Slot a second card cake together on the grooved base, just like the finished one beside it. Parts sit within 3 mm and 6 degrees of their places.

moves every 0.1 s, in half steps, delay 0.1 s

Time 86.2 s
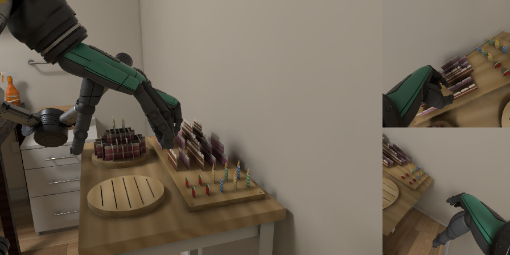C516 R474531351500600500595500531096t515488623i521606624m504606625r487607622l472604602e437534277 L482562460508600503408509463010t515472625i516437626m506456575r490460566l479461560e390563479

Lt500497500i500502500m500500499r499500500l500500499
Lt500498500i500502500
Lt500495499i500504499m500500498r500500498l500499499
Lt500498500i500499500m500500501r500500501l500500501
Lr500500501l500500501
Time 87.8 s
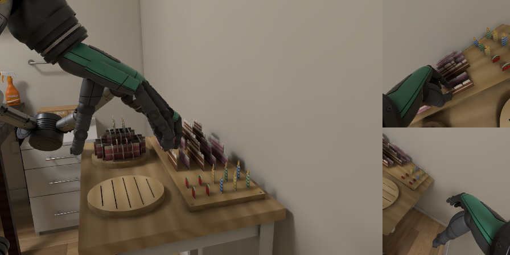C516 R474531351500600500595500531096t515488623i521606624m504606625r487607622l472604602e437534277 L482572460508600503408508463004t515467624i516440625m507456574r490460566l478461560e386566479

hold
hold
hold
L498498500t500495500i500504500
hold
Lt499495500i500505500
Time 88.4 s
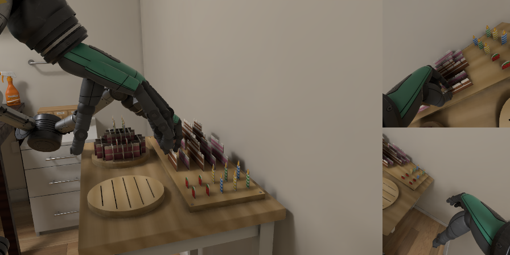C516 R474531351500600500595500531096t515488623i521606624m504606625r487607622l472604602e437534277 L482573460508600503408509463001t515465624i516441625m507456574r490460566l478461560e385567479

Lt500495500i501505500
Lt500496500i501505500
Lt500495500i501505500
L500496500t500497499i500504499m500500499r500500499l501500499
L500490500t501493497i501507497m500500497r500500497l501500497
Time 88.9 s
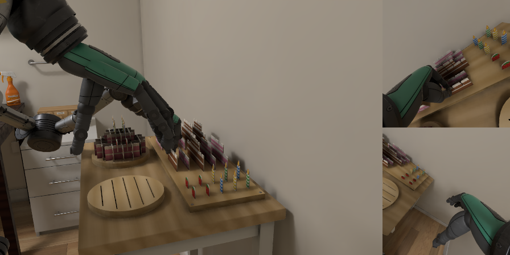C516 R474531351500600500595500531096t515488623i521606624m504606625r487607622l472604602e437534277 L482573460508600503408509462000t515460625i517446626m507456574r490460566l478461560e385567479

L500478500
L500464500t501491497i501508497m500500497r500500497l501500497
L497452487m500500497r500500497l501500497
L489442467502498500500m500500497
L483450442504498499500m500500497r500500497l500500498
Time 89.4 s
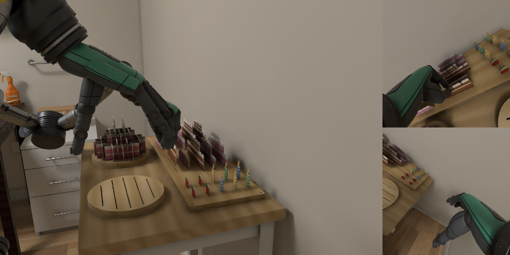C516 R474531351500600500595500531096t515488623i521606624m504606625r487607622l472604602e437534277 L482565458508600503408509462000t515459624i516447626m507456570r490460561l479461555e388564479

L476474420506498499500
L471492405506498501500m500500497r500499498l500499498
L470498402506498501500
L474498412504498501500
L477498425504498501500m500499498r500499499l500499499
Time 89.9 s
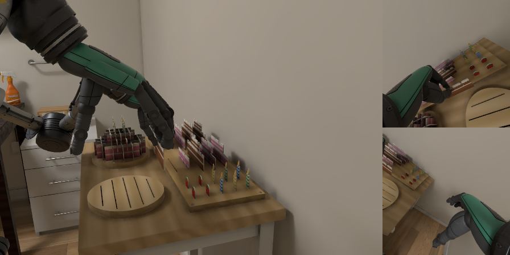C516 R474531351500600500595500531096t515488623i521606624m504606625r487607622l472604602e437534277 L475560436508599508409511461000t515459624i516447626m507456566r490459559l479460553e397564471

L480498438504498501500
L485498451e523482491
L489498469502500500500e518472510
L495498488e509480512
hold
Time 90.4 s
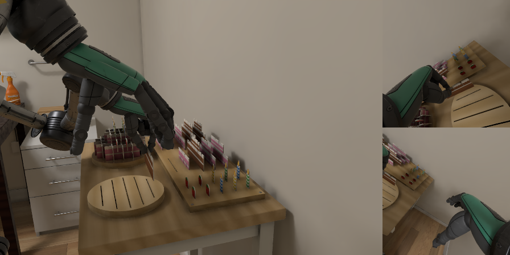C516 R474531351500600500595500531096t515488623i521606624m504606625r487607622l472604602e437534277 L471560423508599512409512460000t515459624i516447626m507455564r490458558l478459552e403561466

hold
L499518498501500502500
L497536495505502503500
L497540495
L499530498
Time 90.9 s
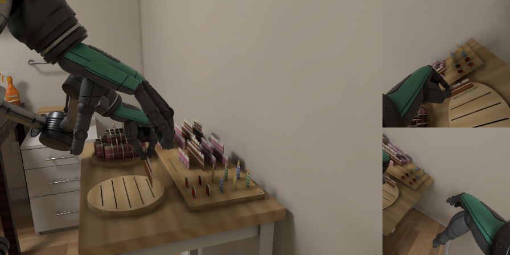C516 R474531351500600500595500531096t515488623i521606624m504606625r487607622l472604602e437534277 L470564423507599514409511461000t515459624i516447626m507455564r490458558l478459552e402562467

hold
L500504500
hold
hold
L500504500502500500500
L500508502
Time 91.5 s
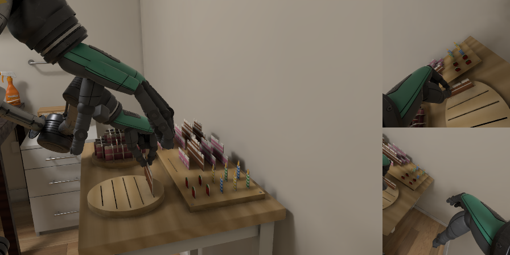C516 R474531351500600500595500531096t515488623i521606624m504606625r487607622l472604602e437534277 L470567422507599514409512461000t515459624i516447626m507455564r490458558l478459552e400563467

L500508502
L502504500
L502502499
L504502501
L504504501
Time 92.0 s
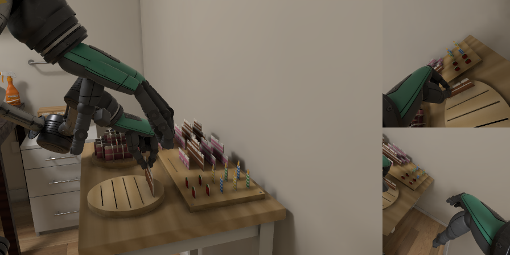C516 R474531351500600500595500531096t515488623i521606624m504606625r487607622l472604602e437534277 L471569423506599514409512461000t515459624i516447626m507455564r490458558l478459552e400564467

L504504501
L500504500
L496502499
hold
hold
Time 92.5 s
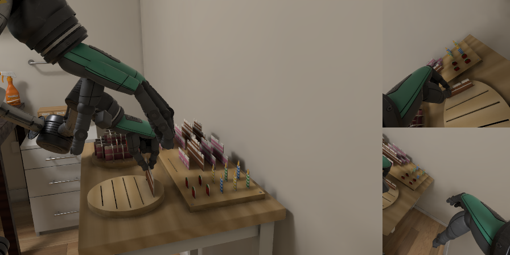C516 R474531351500600500595500531096t515488623i521606624m504606625r487607622l472604602e437534277 L471570423506599514409512461000t515459624i516447626m507455564r490458558l478459552e400564467

hold
L499500496500500498500
L500500492499500496500
L499504496491500496500
L497506505485500494500
L496508509487500495500
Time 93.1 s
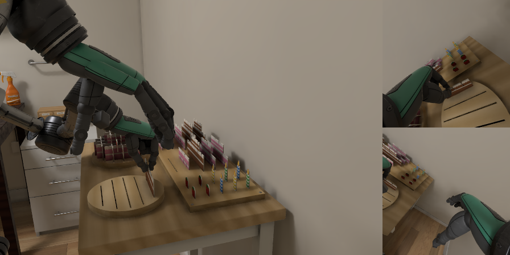C516 R474531351500600500595500531096t515488623i521606624m504606625r487607622l472604602e437534277 L471571422509599510409512461000t515459624i516447626m507455564r490458558l478459552e399565467

L496508509489498495500
L497510503492500498500
L499510504496500499500
L500506502
hold
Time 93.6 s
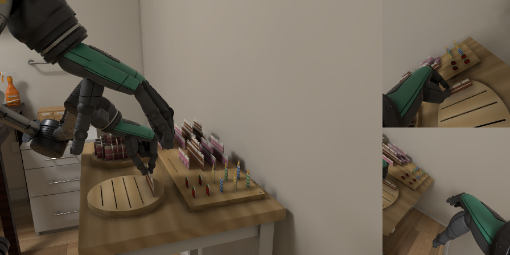C516 R474531351500600500595500531096t515488623i521606624m504606625r487607622l472604602e437534277 L471573423512599503409512459000t515459624i516447626m507455564r490458558l478459552e394568469

hold
L500500500
Lt501494499i501507498r500499500
Lt500498499i500502499r500499500
Lt500501500i500499500r500501500
Lt500501500i500499500r500501500
Lt500502500i500498500
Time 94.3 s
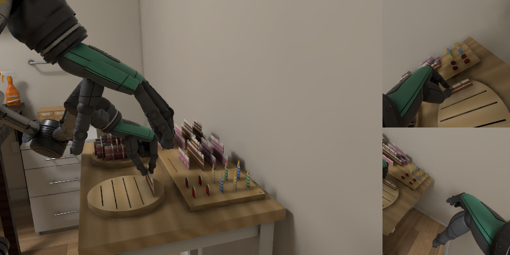C516 R474531351500600500595500531096t515488623i521606624m504606625r487607622l472604602e437534277 L471573423512599503409512459000t514460624i516445626m507455564r490459558l478459552e394568470

Lt500502500i499498500
Lt500506500i499494500m500500502r500500501l500500501
Lm500502504r500502503l500500503
Lm500501503r500501506l500501503
Li500499500m500502505l501503503
L500496500l501502503
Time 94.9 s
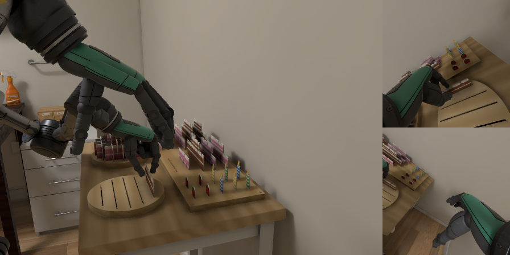C516 R474531351500600500595500531096t515488623i521606624m504606625r487607622l472604602e437534277 L471573423512599503409512459003t514466625i515440626m507456567r491460561l478459554e393568469

L500480500t501500500m500501504r500500502l501501503
L499460504r500500502e518482502
L500444518m500500502e518474510
L502438542m499499502l500500501
L506456571500502502500
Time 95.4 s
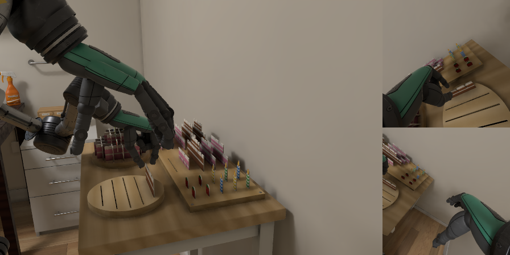C516 R474531351500600500595500531096t515488623i521606624m504606625r487607622l472604602e437534277 L471566425512599503409512459003t515467624i516440626m507458572r491460565l479462558e396565470

L508480594l500499501
L508496607
L507498609
L507498609500500502500
L508496607
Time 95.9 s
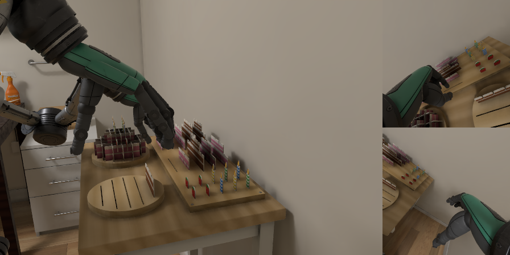C516 R474531351500600500595500531096t515488623i521606624m504606625r487607622l472604602e437534277 L472560449511599503409511460003t515467624i516440626m506457574r490460566l479461559e388562481

L506498606500502500500e458482539
L506498606502502500500e458480537
L506498606
L506500604
L506502604500500500500
